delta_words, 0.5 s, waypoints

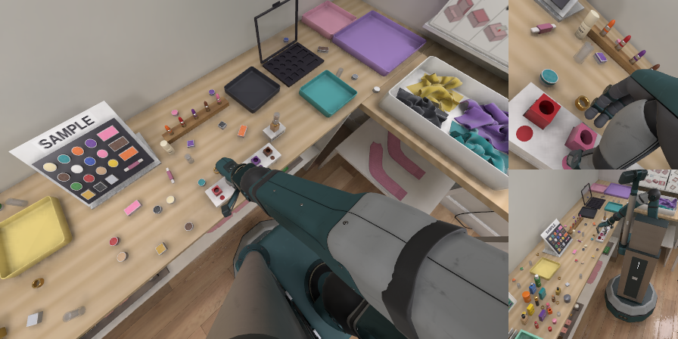R -82 561 186, -4 100 0, -62 -3 78, 42, tips 15 18 125, 21 75 125, 4 75 125. Base. Head 52 69. Camera 606, 0 93 36, 100 0 0

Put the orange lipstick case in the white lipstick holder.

R left 7 up 46 near 4 ccw 1 close 1t500500500m500500500 B500500500
